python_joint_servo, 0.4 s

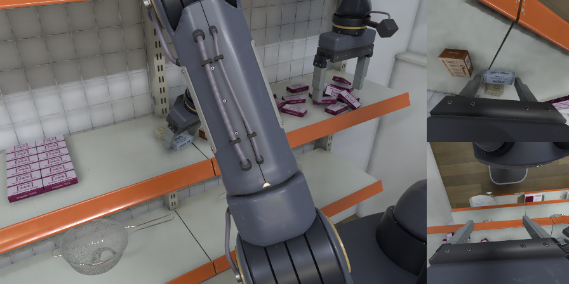R joints -25 0 3 108 -18 82 32, 324 -152 1131, 0 0 -100, 0 100 0, 110. L joints -23 33 -3 103 -60 41 81, 543 126 989, 47 16 -87, -33 94 0, 76. Torso joints 530. Camera -144 422 1422, 74 -42 -52, -50 -86 -2
right.servo_j([-0.438, 0.005, 0.052, 1.885, -0.311, 1.429, 0.562])
right.gripper.move(0.110)
left.servo_j([-0.393, 0.581, -0.049, 1.796, -1.049, 0.712, 1.410])
left.gripper.move(0.076)
torso.move(0.530)

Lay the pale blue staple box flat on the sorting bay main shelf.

left.servo_j([-0.394, 0.581, -0.050, 1.798, -1.051, 0.710, 1.412])
left.gripper.move(0.058)
